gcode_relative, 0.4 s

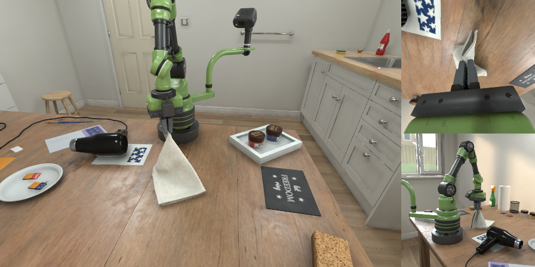R 169 -138 141, 0 0 -100, 25 97 0, 4. Camera 669 -383 424, -70 53 -48, 60 80 0

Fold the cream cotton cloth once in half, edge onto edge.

G91 G1 X17.4 Y3.7 Z-15.7 A0.3 B-0.3 C-16.6 S3.6
